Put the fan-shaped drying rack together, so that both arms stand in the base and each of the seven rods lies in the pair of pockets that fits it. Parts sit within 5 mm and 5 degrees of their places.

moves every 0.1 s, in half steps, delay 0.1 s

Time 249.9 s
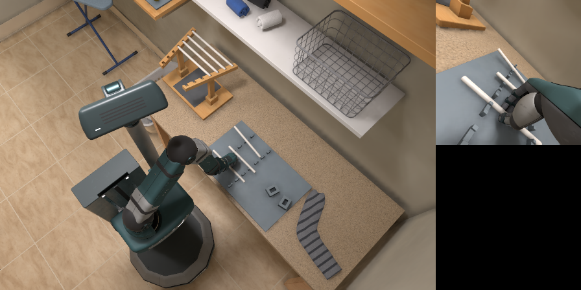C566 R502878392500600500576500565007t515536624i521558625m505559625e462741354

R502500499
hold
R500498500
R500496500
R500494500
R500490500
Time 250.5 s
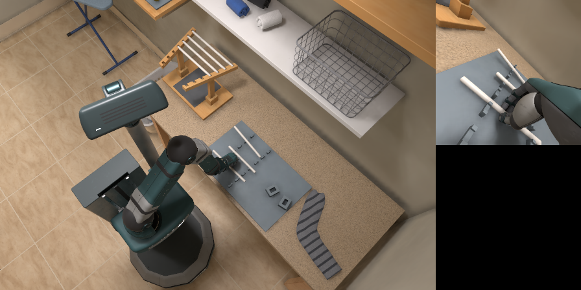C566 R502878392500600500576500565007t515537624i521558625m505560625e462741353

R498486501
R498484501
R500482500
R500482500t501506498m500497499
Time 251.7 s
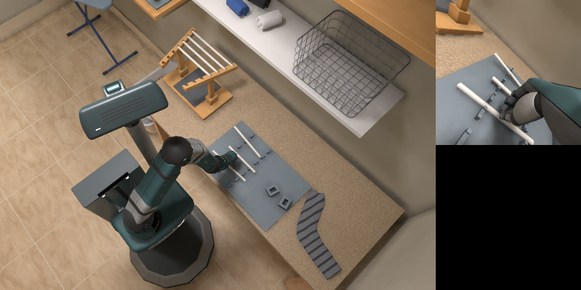C566 R502873392500600500576500565000t515541625i521554625m505555625e459737351

Rt500506498i500497499m500498499
Rt501508497i499496498m500498499
Rt500504499i500499499m500501500
R502502499t500493500i500506500m500507501
Rt500485500i500511500m500511500
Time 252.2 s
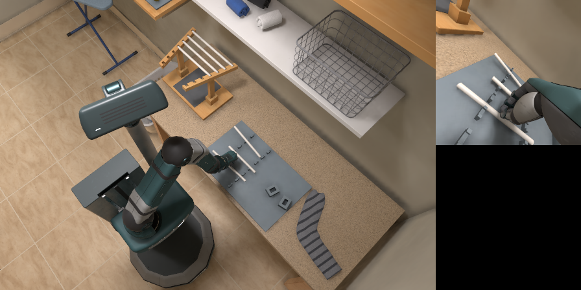C566 R502873392500600500576500565000t515544624i521554625m504553625e459737351

R501502502t500485500m500511500
R500504500i500507500m500507500
R500506500i500503500
hold
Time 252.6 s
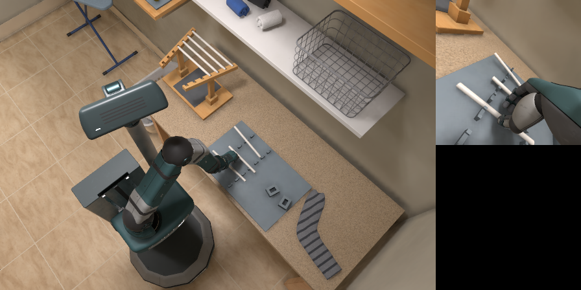C566 R502873392500600500576500565019t515530624i521564625m504564625e460738351

R499504498
R499504498
hold
hold
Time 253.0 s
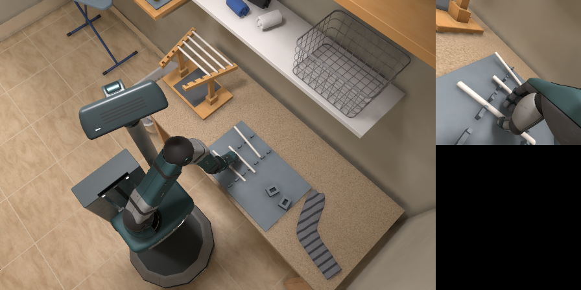C566 R502874392500600500576500565022t515528624i521565625m504565625e460738352

hold
R500506500
R498510501
R500514500
R500514500
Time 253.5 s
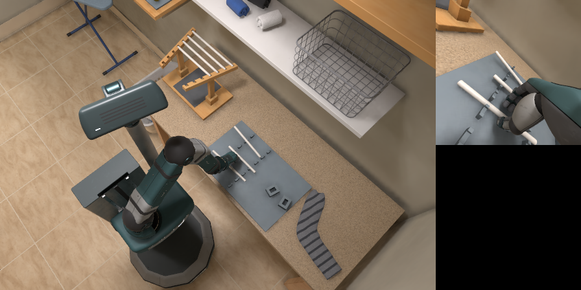C566 R502875392500600500576500565022t515528624i521565625m504565625e461739352

R500512500
R500508500
R500504500
R500502500
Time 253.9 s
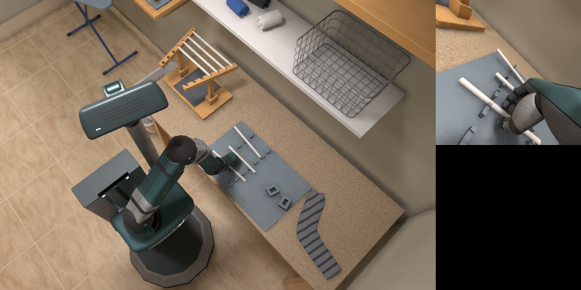C566 R502878392500600500576500565022t515528624i521565625m504565625e462741354

hold
hold
R499500498
hold
hold
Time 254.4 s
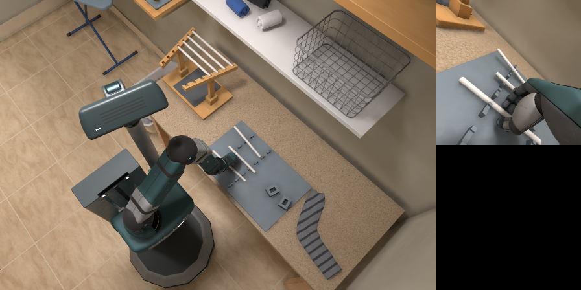C566 R502878392500600500576500565022t515528624i521565625m504565625e463741354

hold
Rt500505500i500495500m500495500
R501498502
Ri500495500
Rt500504500i500495500m500495500
Rt500503500i500495500m500495500
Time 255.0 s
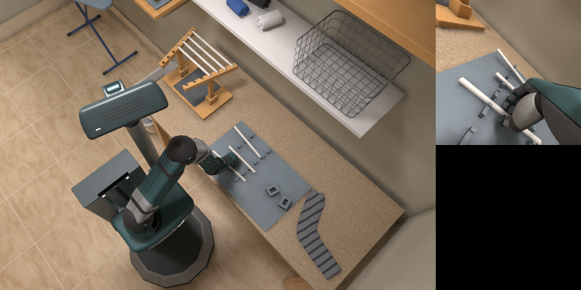C566 R502878392500600500576500565013t515533624i521561625m504561625e462741354

Rt500503500i500495500m500495500
Rt500499500i500494500m500501500
Rt500502499i500498499m500499499
Rt501507498i500497498m500498499
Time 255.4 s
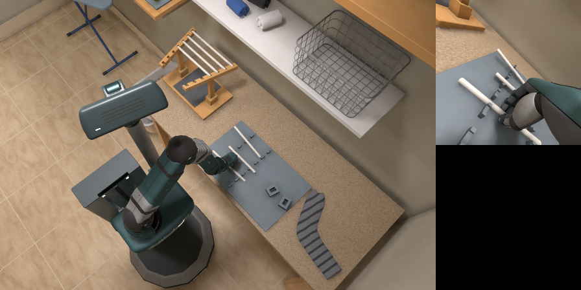C566 R502878392500600500576500565008t515534625i521556626m504558626e462741354

Rt501511497i499496498m500496499
Ri499495498
hold
Rt501508498i500494498m500496498
